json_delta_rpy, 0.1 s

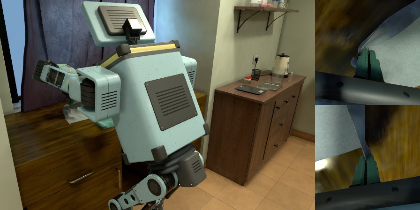R 664 -107 836, 30 0 -95, 95 1 30, 2. L 660 59 829, 40 1 -92, -77 -53 -34, 2. Base. Camera -728 745 1399, 64 -69 -36, -72 -69 4

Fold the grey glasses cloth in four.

{"right": {"position": {"x": -1.6, "y": 0.1, "z": 0.0}, "grip": 0.00}, "left": {"position": {"x": -1.7, "y": 0.1, "z": 0.3}, "rotation": {"roll": 1.5, "pitch": -0.1, "yaw": -3.4}, "grip": 0.03}}
